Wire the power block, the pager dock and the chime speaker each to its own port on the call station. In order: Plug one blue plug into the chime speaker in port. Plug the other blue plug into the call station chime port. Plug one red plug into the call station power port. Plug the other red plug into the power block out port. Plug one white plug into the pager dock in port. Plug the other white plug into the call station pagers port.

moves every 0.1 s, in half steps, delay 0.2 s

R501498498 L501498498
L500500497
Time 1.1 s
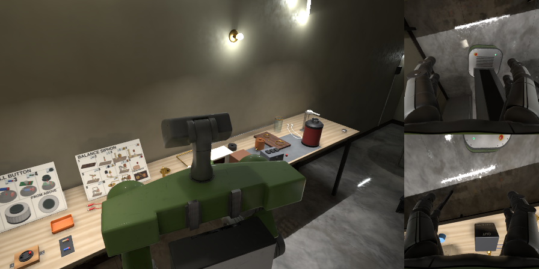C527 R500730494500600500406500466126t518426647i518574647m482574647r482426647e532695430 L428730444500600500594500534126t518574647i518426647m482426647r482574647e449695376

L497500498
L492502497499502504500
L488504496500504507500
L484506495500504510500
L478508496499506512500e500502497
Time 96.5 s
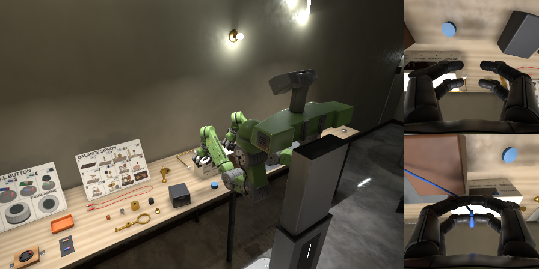C527 R545712614486597522415500447000t518494629i518503629m482510629r482490629e604692559 L498720579486597522415500447026t519521631i518479631m482479631r482521631e539695506

B503509500
B504509501
B504508501
B503506500
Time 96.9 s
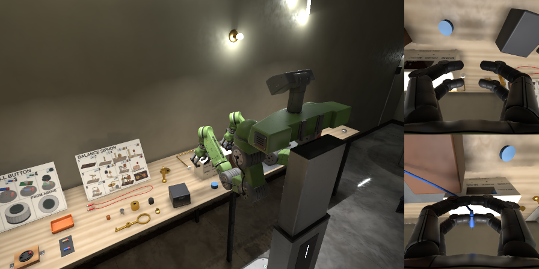C527 R541712613486597522415500447000t518494629i518503629m482510629r482490629e600692559 L494720579486597521415500447026t519521631i518479631m482479631r482521631e535695505

B501504500
hold
B501501500
B502501500
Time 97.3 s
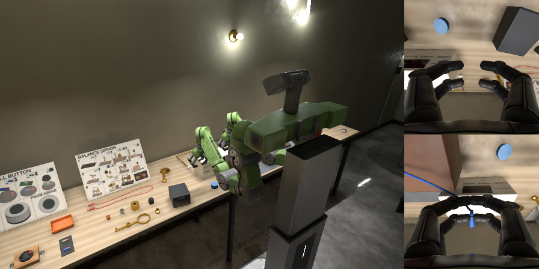C527 R538712613486597522415500447000t518494629i518503629m482510629r482490629e598692558 L491720578486597521415500447026t519521631i518479631m482479631r482521631e533695504

B504502500
B505503500
B507505500
B508505500
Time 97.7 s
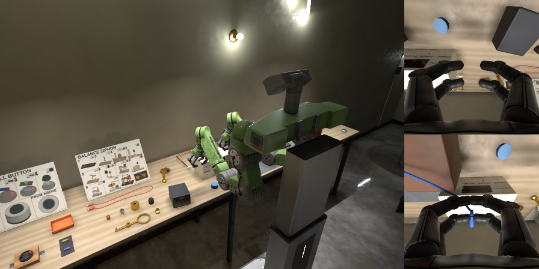C527 R538712613486597522415500447000t518494629i518503629m482510629r482490629e597692559 L491719578486597522415500447026t519521631i518479631m482479631r482521631e532695505

B508505500
B508505500
B509506500
B508505500
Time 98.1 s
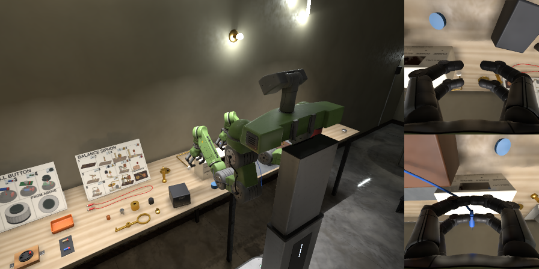C527 R534712615486597522415500447000t518494629i518503629m482510629r482490629e594692560 L487720580486597521415500447026t519521631i518479631m482479631r482521631e529695506

B507505500
B506504500
B505503500
B504502500
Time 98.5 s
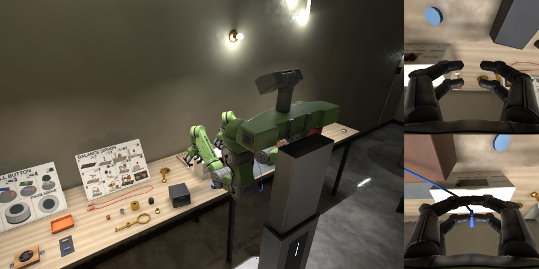C527 R530712616486597522415500447000t518494629i518503629m482510629r482490629e590692562 L484720582486597521415500447026t519521631i518479631m482479631r482521631e525695508

hold
hold
hold
R502498494 L503498500500502500500t499499500i500501500m500501500
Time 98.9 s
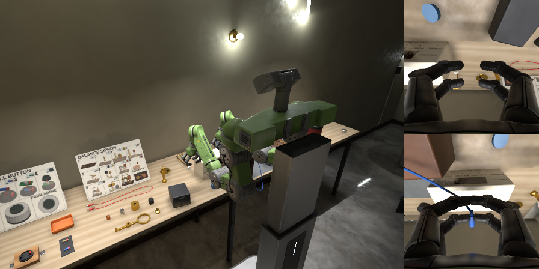C527 R528712617486597522415500447000t518494629i518503629m482510629r482490629e589692563 L482720583486597521415500447026t519521631i518479631m482479631r482521631e523695509

R496498482498500499500 L508500513502512501500t499494500i500505500m500505500r500495500
R489502464497500498500 L513504530503528502500
R480512440492500494500 L522508554506552502500t500496500i500505500m500505500r500495500
R475526423488498493500 L529512575510572503500t500498500i500505500m500505500r500495500
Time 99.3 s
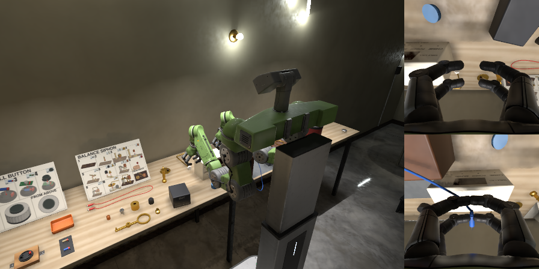C527 R528712615487597521415500447000t518494629i518503629m482510629r482490629e588692561 L483720585487596523412499453020t518517631i518482631m482481631r482519631e523695511

R476556426488498493500 L534514588513584502500t500498500i500505500m500505500r500495500
R480588437486500492500 L536514595513590500500t500497500i500505500m500505500r500495500
R484606448486500492500 L535512599514592498500t500496500i500505500m500505500r500495500
R487610455486498492500 L534512601515592496500t500496500i500505500m500505500r500495500
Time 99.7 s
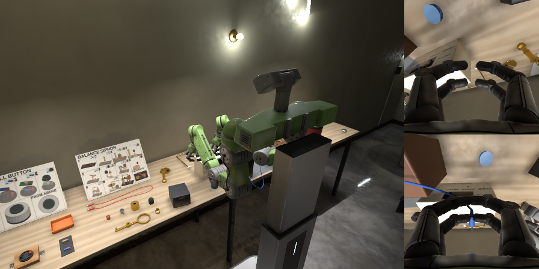C527 R523718602491598515416500446000t518494629i518503629m482510629r482490629e587693558 L488722599498595531400500496012t518514631i518487631m482486631r482514631e520697517

R490610460488498493500 L533510593514586495500t500496500i500505500m500505500r500495500
R494604465489498494500 L531506581510578493500t500496500i500505500m500505500r500495500
R498592473 L524504558509556494500t500496500
R500578483497500500500 L515502536507532498500t500500499i500501499m500502499r500498499
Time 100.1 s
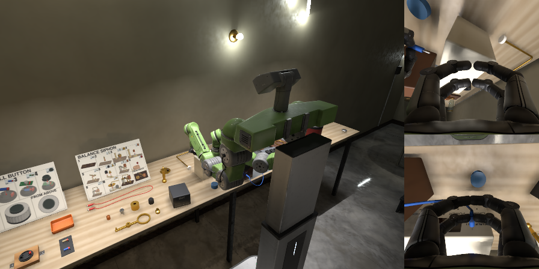C527 R520742592498600505416501446000t518494629i518503629m482510629r482490629e587705555 L495726620523592532418500558001t518510631i518493631m482492631r482508631e513692534

R503556490 L508500513504514498500t500496496i500507495m500508495r500492495
R502534494499500502500 L504496501503504500500t500491493i500514490m500515490r500485490
R502516497 Lt500486491i500520486m500521485r500479485
R501504498 Li500520486m500521484r500479484
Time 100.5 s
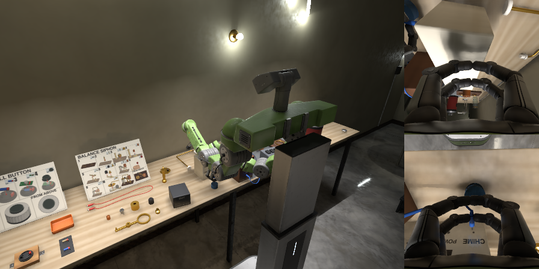C527 R519759588500600502416501445000t518494629i518503629m482510629r482490629e588712553 L499726629535590527439500579000t518508630i518495630m482494631r482506631e509685543

L500500500500500500500r500480485
hold
L501498498
hold
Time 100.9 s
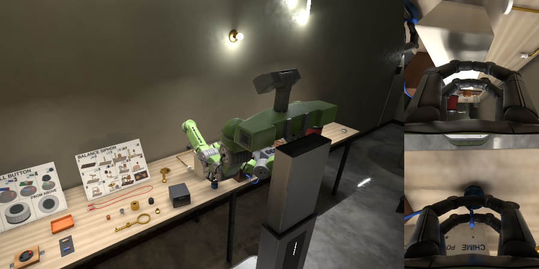C527 R519761588499600501416500445000t518494629i518503629m482510629r482490629e588713553 L499727629535590527439500579000t518506630i518496630m482495630r482505630e509686543

R501498498e495512504 L502500497e498510503
R498500503e491510506 L501510498
R493502510 L501522498
R488500516498500499500 L500526500
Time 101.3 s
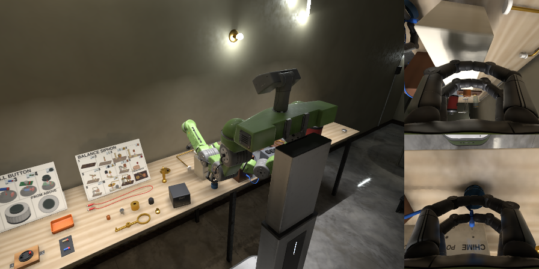C527 R519761588499600502416500445000t518494629i518503629m482510629r482490629e588713553 L499727629535590527439500579000t518506630i518496630m482495630r482505630e509686543

R487502518 L500530500
R487502518497500500500 L500526500
R488502516 L501524498
R494502508 L502526494
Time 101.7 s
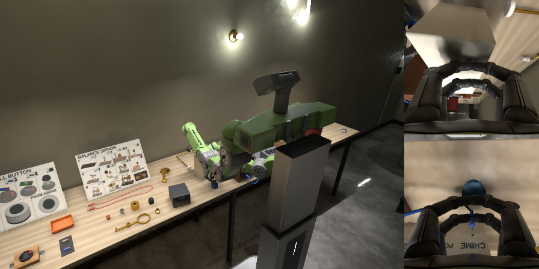C527 R517762591500600501416500445000t518494629i518503629m482510629r482490629e585713556 L499732629535590527439500579000t518506630i518496630m482495630r482505630e509689543

R498500503500500500500 L502532494
hold
hold
hold
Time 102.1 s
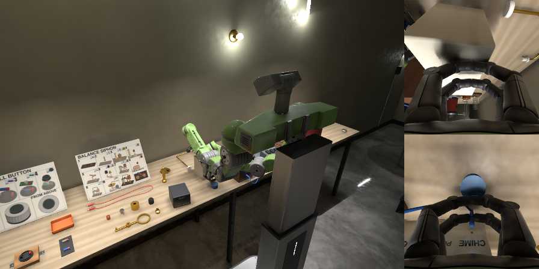C527 R515762593500600500416499445000t518494629i518503629m482510629r482490629e583712558 L498733629534590528439498579000t518506629i518496629m482495630r482505630e509690543

hold
R499500502
hold
R498500503
R495502504
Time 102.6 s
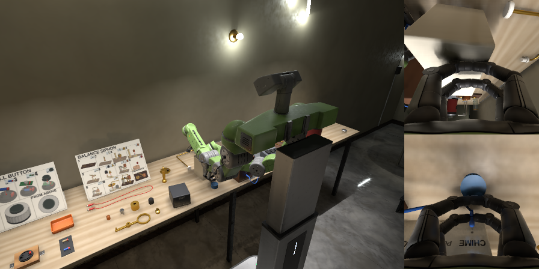C527 R515762593500600500416499445000t518494629i518503629m482510629r482490629e583712558 L498733629533590528438499579000t518506628i518496628m482495630r482505630e509689544

hold
hold
R500500500
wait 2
R500498503
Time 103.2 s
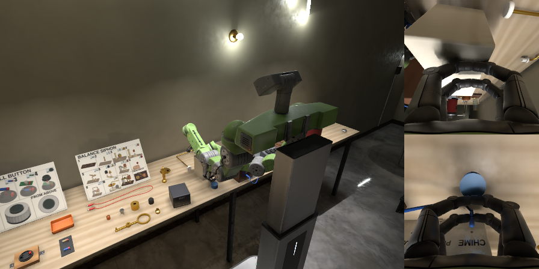C527 R515762593500600500416499445000t518494629i518503629m482510629r482490629e582712558 L498733629533590528438499579000t518506628i518496628m482495630r482505630e509689544

R498498506
R497500508
R495500506
R495502506
R495502506
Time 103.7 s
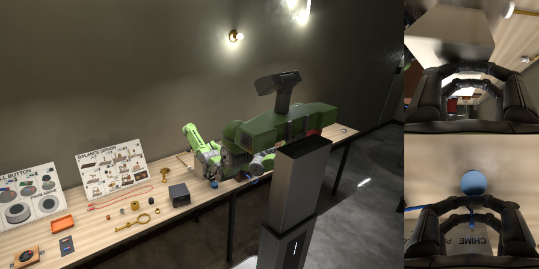C527 R515762594500600500416499445000t518494629i518503629m482510629r482490629e582711559 L498733630533590528438499579000t518506628i518496628m482495630r482505630e509689544

R495502506
R495500506
hold
hold
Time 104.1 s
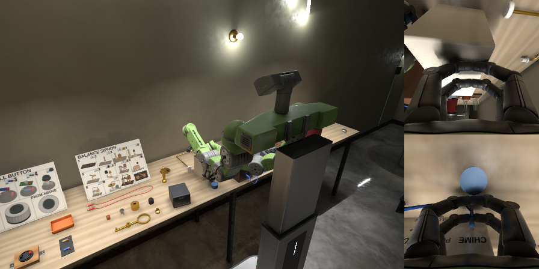C527 R514762595500600500416499445000t518494629i518503629m482510629r482490629e581711559 L498733630533590528438499579000t518506628i518496628m482495630r482505630e509689544

R496498505
R493498510
R490498513
R489500514
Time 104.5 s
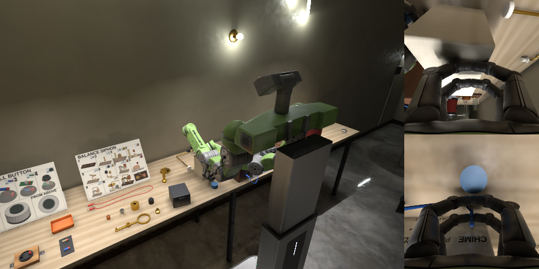C527 R513762596500600499416499445000t518494629i518503629m482510629r482490629e580710560 L498733629533590528438499579000t518506628i518496628m482495630r482505630e509689544

R489498514
R489496514
R490498513
R493500510
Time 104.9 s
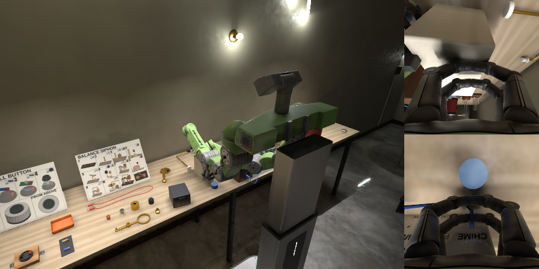C527 R512762598500600499416499445000t518494629i518503629m482510629r482490629e579709561 L498733629533590528439498579000t518506628i518496628m482495630r482505630e509689544

R496500505500500500500
R500500500
R501500498
R501500496
R501500496
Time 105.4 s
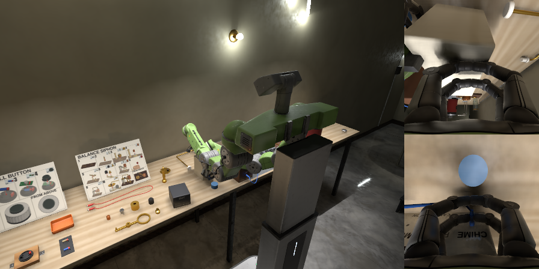C527 R512762599500600499416499446000t518494629i518503629m482510629r482490629e578709562 L498733629533590528439499579000t518506628i518496628m482495630r482505630e509689544

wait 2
Rt500510493i500484488m500484489r500516490
Rt500500498i500497495m500494495r500506496
Rt500490501i500512500m500506500r500494500
Rt500486503i500517502m500511501r500489502
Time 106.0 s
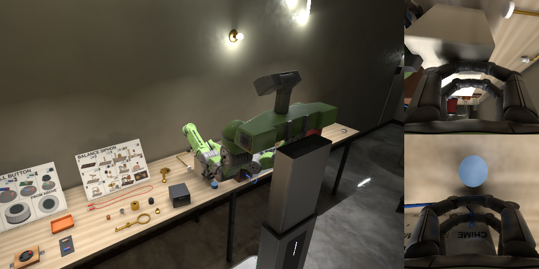C527 R512762598500600499416500446000t518494629i518503629m482510629r482490629e578709561 L498733630533590527438499579000t518506628i518496628m482495630r482505630e509690544

Rt500488503m500512502r500488502
Rt500492501m500507501r500493501
hold
Rt500497499
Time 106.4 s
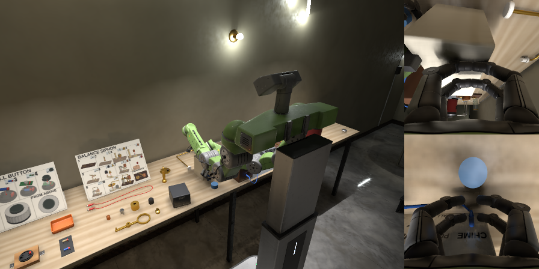C527 R512762598500600499416499446021t518481631i518517630m482519630r482481630e579709561 L498733630533590528438499579000t518506628i518496628m482495630r482505630e509690544

Ri500501500
R500500500t501499500r500501500
R501496498 L500526493
R501490498t500501500 L500516493
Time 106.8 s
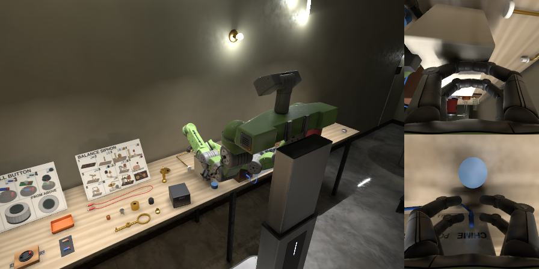C527 R512762598500600499416499446028t518477630i518521631m482521630r482478630e579709561 L498733630533590528438499579000t518506628i518496628m482495630r482505630e509689544

R502478497 L500502493
R506462492t500502500 L500484493
R512442491 L500472493
R523424500503500502500t500501500 L504470495
